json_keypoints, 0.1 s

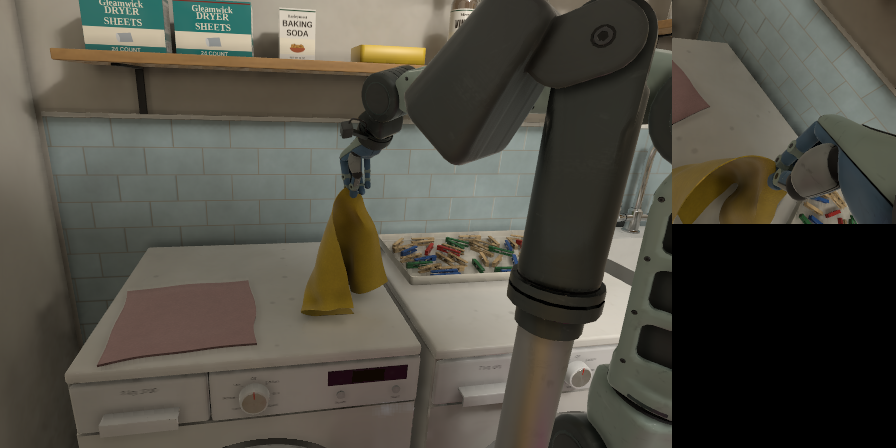R 685 218 1100, 0 -1 -100, 96 28 0, 0, tips 13 34 104, 18 40 105, 3 41 106, -10 38 102, -23 40 92. Camera -96 398 1294, 93 -18 -31, -18 -98 3
{"arm": {"points": [685.4, 219.1, 1219.8, 675.9, 215.4, 1099.8, 695.1, 220.9, 1099.8], "thumb": [12.5, 33.8, 104.2], "index": [17.7, 39.7, 104.7], "middle": [2.8, 41.4, 106.3], "ring": [-10.2, 38.0, 102.0], "little": [-23.5, 40.1, 92.1]}}

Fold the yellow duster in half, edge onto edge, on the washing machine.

{"arm": {"points": [685.2, 219.0, 1219.8, 675.9, 215.4, 1099.8, 695.2, 221.0, 1099.8], "thumb": [19.9, 76.0, 73.4], "index": [13.3, 14.7, 88.4], "middle": [4.8, 26.4, 96.6], "ring": [-10.2, 38.1, 102.0], "little": [-23.4, 40.4, 92.0]}}
